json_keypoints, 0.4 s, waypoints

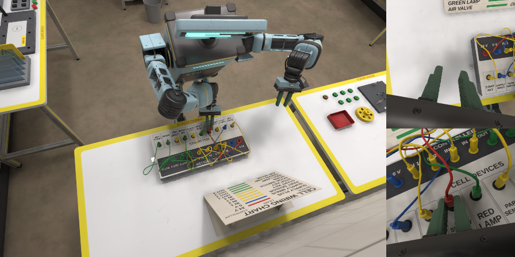R 409 -49 83, 70 -17 -69, -23 -97 0, 12. L 474 266 282, 40 -15 -90, -35 -94 0, 28. Base. Camera 851 -360 1056, -42 20 -88, 31 95 7
{"right": {"points": [324.2, -28.8, 166.2, 412.3, -33.1, 83.4, 405.0, -64.1, 83.3]}, "left": {"points": [425.5, 283.9, 390.6, 465.4, 243.6, 282.2, 481.9, 288.4, 282.1]}, "base": [0.0, 0.0, 0.000]}

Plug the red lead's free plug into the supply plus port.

{"right": {"points": [323.5, -28.7, 163.1, 410.0, -38.8, 79.9, 405.4, -58.3, 80.0]}, "base": [-0.1, 0.0, 0.000]}
